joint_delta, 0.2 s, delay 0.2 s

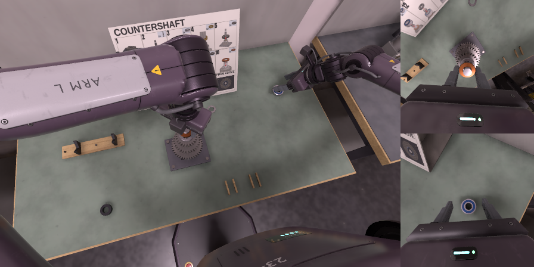R joints 73 68 -94 84 -41 4 -106, 581 -368 914, 43 26 -87, 53 -85 0, 70. L joints 121 23 -115 113 -68 21 -46, 420 64 1068, 0 0 -100, -68 -73 0, 38. Torso joints 802. Base. Camera 222 103 1577, 33 -13 -94, -26 -96 5

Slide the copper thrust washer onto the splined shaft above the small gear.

R500500500499500500500500 L494498496498503493499490 B500500500
